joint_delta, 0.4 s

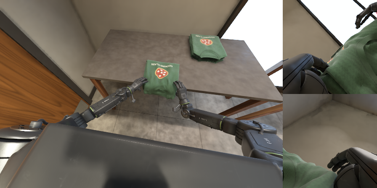R joints 41 43 -97 77 -98 -65 161, 546 -165 18, 85 40 -34, 31 15 94, 53, tips 12 7 105, 17 72 106, 3 74 105, -11 72 103, -23 71 93. L joints 15 29 -45 87 -47 1 78, 541 60 -14, 53 -42 -74, -58 45 -67, 81, tips 13 11 103, 18 -84 105, 3 -90 105, -11 -90 102, -23 -88 86. Torso joints 753. Base. Camera 119 10 586, 50 8 -86, 16 -99 0

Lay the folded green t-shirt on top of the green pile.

R496500498496497495503475t500512500i500488500m500485500r500490499l500493499 L503501495497501498502489t500499500i499508502r500499500l500501500 B500500500
